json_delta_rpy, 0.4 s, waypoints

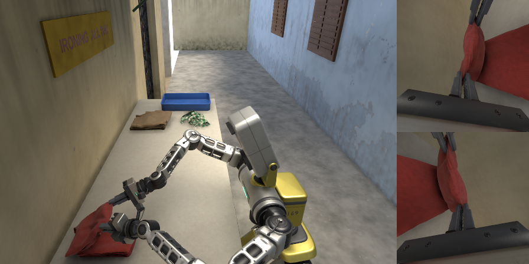R 668 -21 154, 92 22 -33, 34 -1 94, 4. L 673 116 154, 85 -42 -32, -35 1 -94, 7. Base. Camera 382 878 923, -7 -89 -45, -100 9 -1

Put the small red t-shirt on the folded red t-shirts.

{"right": {"position": {"x": -49.7, "y": 1.6, "z": -60.0}, "rotation": {"roll": 0.2, "pitch": 6.3, "yaw": 0.0}, "grip": 0.05}, "left": {"position": {"x": -50.0, "y": 2.1, "z": -61.3}, "rotation": {"roll": 0.1, "pitch": 6.3, "yaw": -0.1}, "grip": 0.05}}
